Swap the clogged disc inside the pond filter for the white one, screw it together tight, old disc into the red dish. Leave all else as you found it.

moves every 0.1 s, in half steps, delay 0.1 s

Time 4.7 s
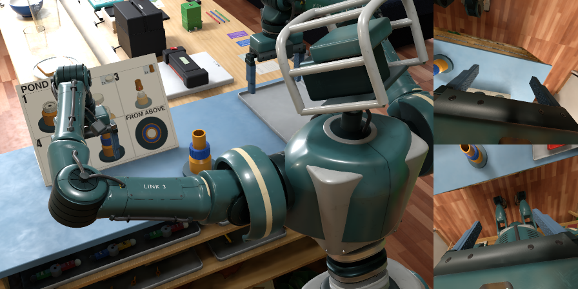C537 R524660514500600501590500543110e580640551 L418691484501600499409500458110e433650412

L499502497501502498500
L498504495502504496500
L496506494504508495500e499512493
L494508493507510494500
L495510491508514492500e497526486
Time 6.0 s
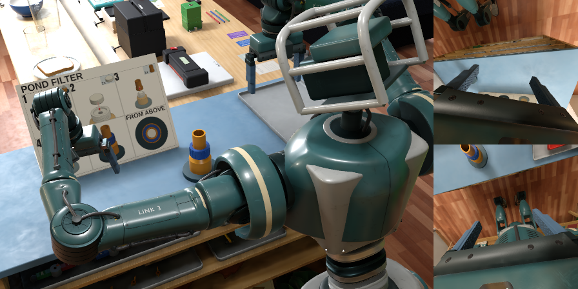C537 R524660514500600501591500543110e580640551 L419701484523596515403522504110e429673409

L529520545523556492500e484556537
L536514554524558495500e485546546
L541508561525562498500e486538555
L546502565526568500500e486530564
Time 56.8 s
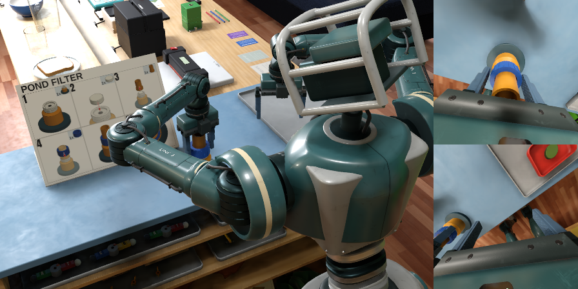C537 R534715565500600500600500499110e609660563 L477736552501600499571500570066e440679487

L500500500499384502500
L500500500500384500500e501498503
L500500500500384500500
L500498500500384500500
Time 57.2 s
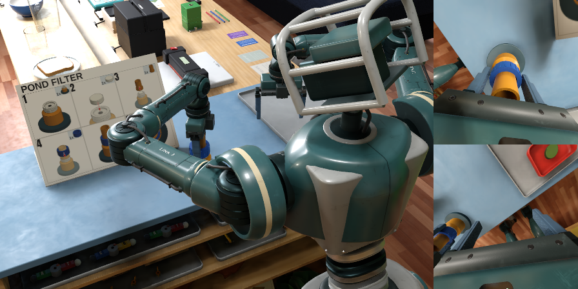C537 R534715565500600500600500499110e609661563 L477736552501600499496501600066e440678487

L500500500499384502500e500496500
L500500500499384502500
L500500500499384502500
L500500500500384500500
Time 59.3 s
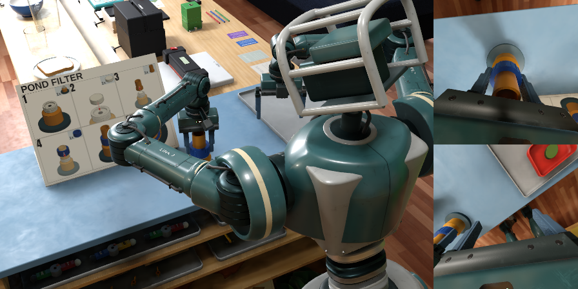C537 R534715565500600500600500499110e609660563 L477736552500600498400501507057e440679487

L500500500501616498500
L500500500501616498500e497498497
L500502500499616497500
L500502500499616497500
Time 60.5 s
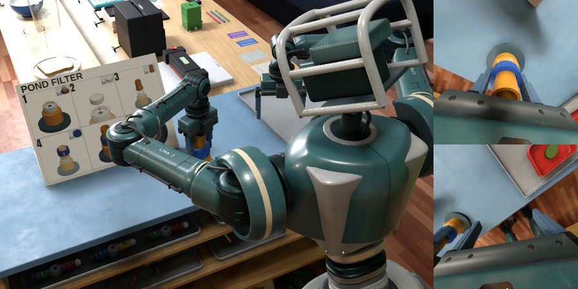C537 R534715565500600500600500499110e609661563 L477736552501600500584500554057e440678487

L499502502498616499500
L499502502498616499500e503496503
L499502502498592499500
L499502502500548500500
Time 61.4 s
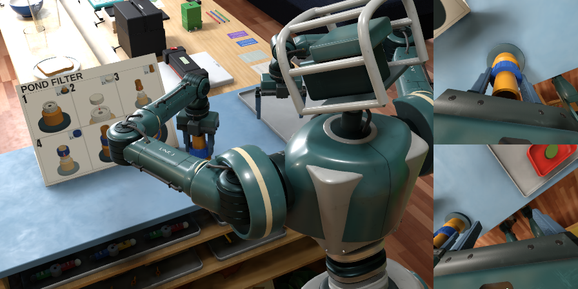C537 R534715565500600500600500499110e609660563 L477736552501600499596499473057e440678487

hold
hold
L503498499500476500500
L502500501500432500500
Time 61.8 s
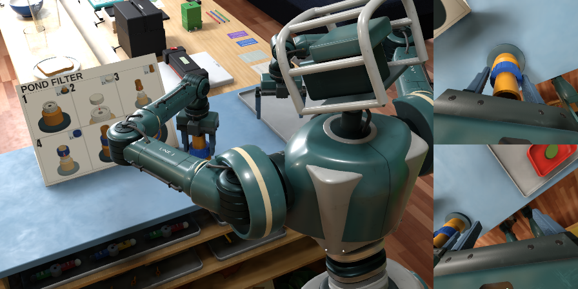C537 R534715565500600500600500499110e609660563 L476737552501600499597499475066e440678487

L500500500499398502500e500496500
L500500500499384502500
L500498500500384500500
L500500500500384500500
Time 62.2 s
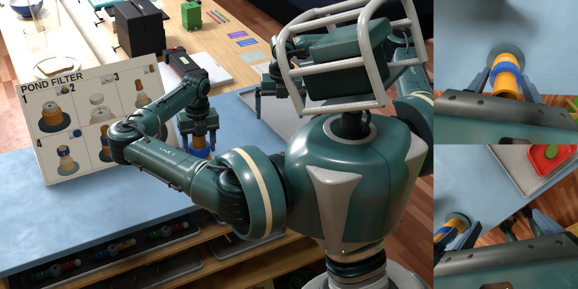C537 R534715565500600500600500499110e609660563 L477737552501600499589500545066e440679487

L498500499499384502500e500498500
L500500500499384502500
L500500500500384500500
L500500500500384500500e500502500
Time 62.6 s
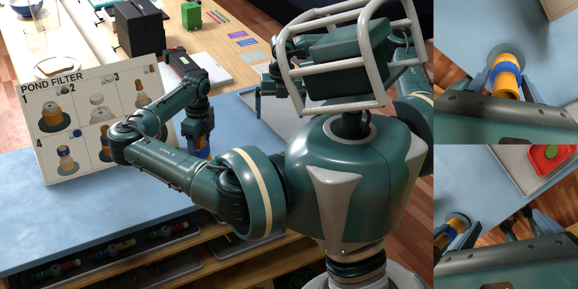C537 R534715565500600500600500499110e609660563 L477736552501600499527501596066e440679487

L500500500499384502500
L500500500499384502500e500494500
L500500500500384500500
L500498500500384500500
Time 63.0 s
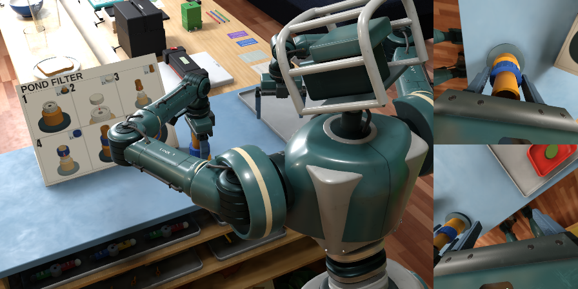C537 R534715565500600500600500499110e609660563 L477737552500600498446502584066e440678487

L500500500500384500500
L500500500499384502500e500496500
L500500500499384502500
L500500500500384500500
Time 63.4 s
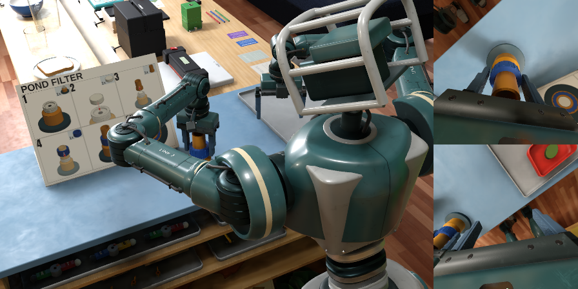C537 R534715565500600500600500499110e609660563 L477736552501600498401501517066e440678487

L500500500500408500500
L500500500500452500500
hold
hold
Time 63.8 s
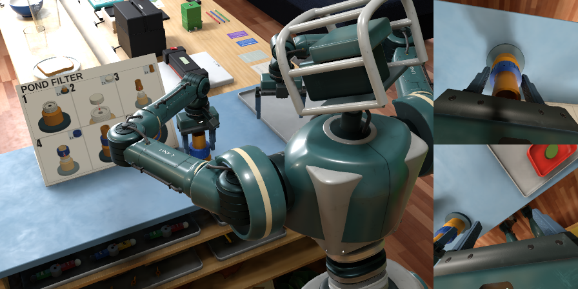C537 R534715565500600500600500499110e609660563 L477736552501600499406500465066e440679487

L500500500500502500478
hold
hold
L500500500
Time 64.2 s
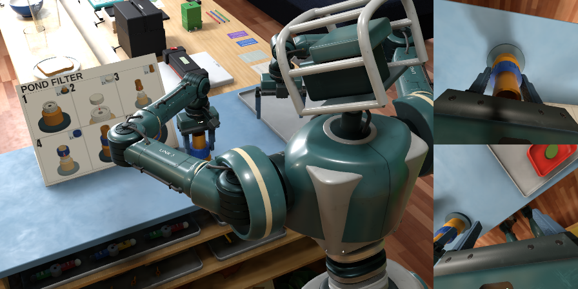C537 R534715565500600500600500499110e609660563 L477736552501600499406500466058e440679487

hold
hold
L500500500500524500500
L500502500500568500500e500496500
L500502500500602500500
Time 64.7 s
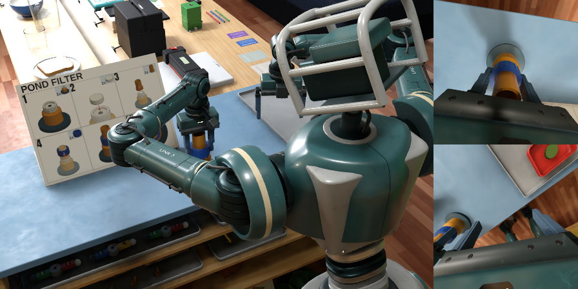C537 R534715565500600500600500499110e609660563 L477736552501600499403500477057e440679487

L500504500500614500500
L500504500501614498500e501498503
L500506500501614498500
L500506500499614497500
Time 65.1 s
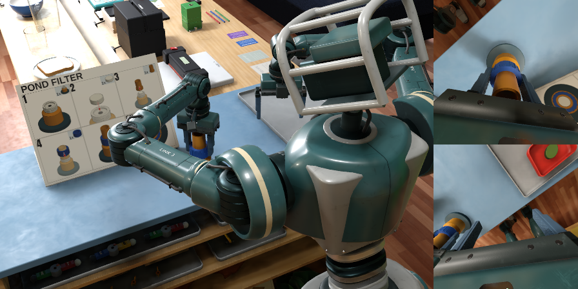C537 R534715565500600500600500499110e609660563 L477737552500600499416501555057e440678487

L500508500499616497500
L500508500499616497500e500502500
L500510500498614499500e500496500
L498510499498614499500
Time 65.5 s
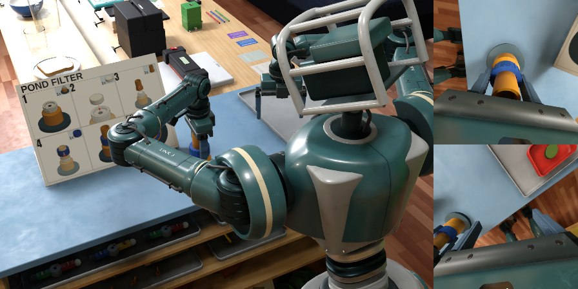C537 R534715565500600500600500499110e609660563 L477737552500600499484501599057e440678487

L500512500498614499500
L500512500498616499500
L500514500498616499500
L500514500498606499500e500498500
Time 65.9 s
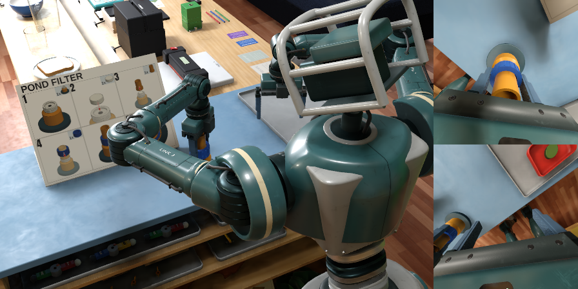C537 R534715565500600500600500499110e609660563 L477737552500600499562500578057e440679487

L500514500498590499500
L500514500498574499500
L500514500498562499500
L500514500498546499500
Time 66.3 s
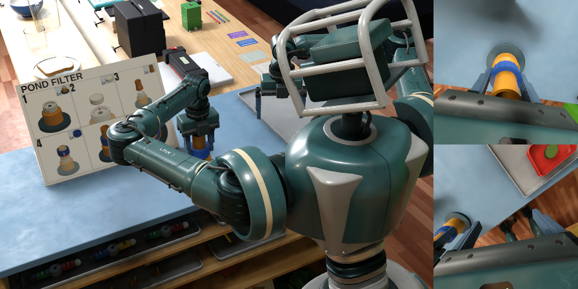C537 R534715565500600500600500499110e609661563 L477737552501600500595500530058e440678487

hold
hold
hold
L501508498
L501502498498504499515
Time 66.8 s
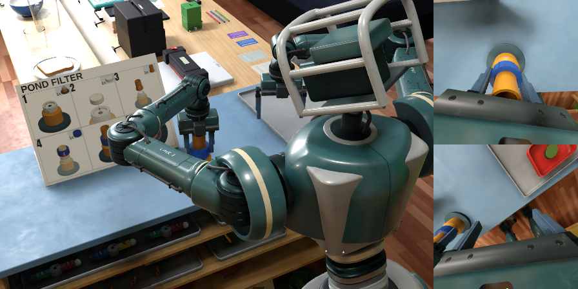C537 R534715565500600500600500499110e609661563 L477737552501600499599499517057e440678487

hold
hold
L500500500500502500500
L499496502500502500538
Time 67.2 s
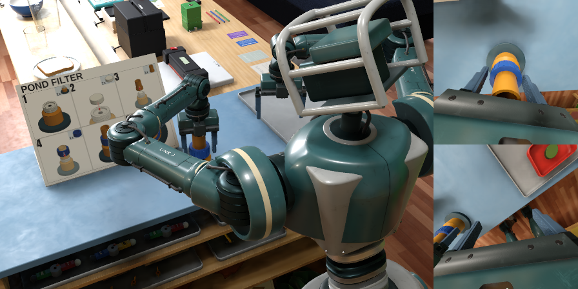C537 R534715565500600500600500499110e609661563 L477737552501600499599499515072e440679487

L500478500
L500456500
L500426500
L499402497e501450498
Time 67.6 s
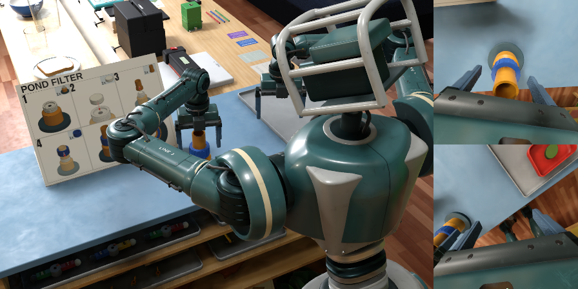C537 R534715565500600500600500499110e609661563 L477729552501600499599499514108e440675487

L491394485
L480402470
L462428445
L450448429
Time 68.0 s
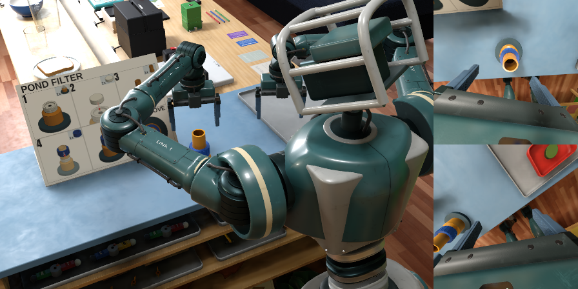C537 R534715565500600500600500499110e609660563 L472709546501600499599500514110e437666481

L454468435
L467480454
L484492476
hold
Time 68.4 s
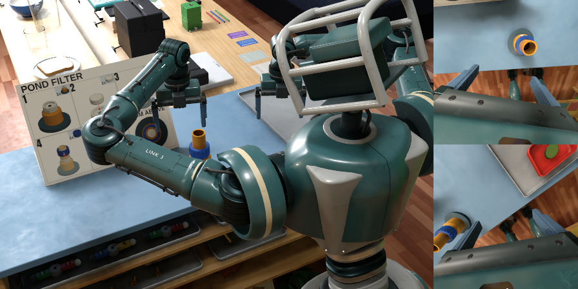C537 R534715565500600500600500499110e609660563 L465704536501600499599499514110e431665471

hold
L500500500
hold
hold
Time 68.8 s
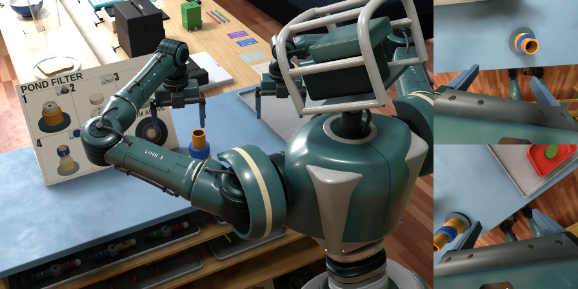C537 R534715565500600500600500499110e609660563 L465704535501600499599500514110e431665471

hold
hold
hold
hold
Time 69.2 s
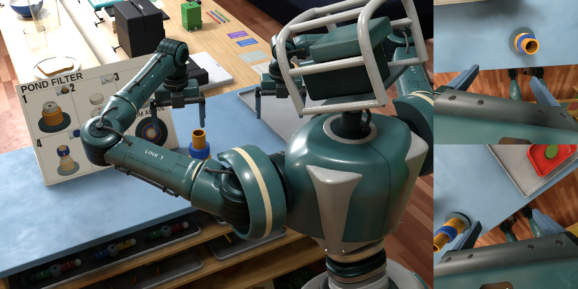C537 R534715565500600500600500499110e609660563 L465704535501600499599500514110e431665471

done
